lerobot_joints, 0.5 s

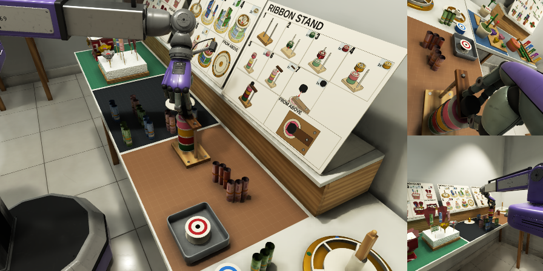R joints 16 85 178 -37 -92 102, 643 -290 154, 0 -1 -100, -46 -89 0, 16, tips 6 31 120, 32 61 122, 4 62 121, -8 29 64, -17 31 56. Torso joints 714. Base. Camera 444 -988 616, 27 74 -61, 94 -35 0
{"j1.pos": 16.2, "j2.pos": 84.8, "j3.pos": 178.2, "j4.pos": -36.5, "j5.pos": -92.2, "j6.pos": 102.2, "grip.pos": 17, "thumb_x.pos": 6.3, "thumb_y.pos": 31.1, "thumb_z.pos": 120.4, "index_x.pos": 32.0, "index_y.pos": 61.1, "index_z.pos": 122.4, "middle_x.pos": 4.4, "middle_y.pos": 62.5, "middle_z.pos": 121.4, "ring_x.pos": -7.5, "ring_y.pos": 28.8, "ring_z.pos": 63.9, "little_x.pos": -16.7, "little_y.pos": 30.9, "little_z.pos": 56.3, "t1.pos": 714.5, "forward.pos": 0.0, "left.pos": 0.0, "turn_left.pos": 0.0}

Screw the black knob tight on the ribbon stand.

{"j1.pos": 16.3, "j2.pos": 85.3, "j3.pos": 182.4, "j4.pos": -36.0, "j5.pos": -92.8, "j6.pos": 101.5, "grip.pos": 22, "thumb_x.pos": 6.0, "thumb_y.pos": 30.0, "thumb_z.pos": 120.4, "index_x.pos": 26.7, "index_y.pos": 65.1, "index_z.pos": 123.4, "middle_x.pos": 3.6, "middle_y.pos": 65.0, "middle_z.pos": 121.2, "ring_x.pos": -8.5, "ring_y.pos": 28.8, "ring_z.pos": 63.9, "little_x.pos": -16.0, "little_y.pos": 30.9, "little_z.pos": 56.9, "t1.pos": 714.7, "forward.pos": 0.0, "left.pos": 0.0, "turn_left.pos": 0.0}
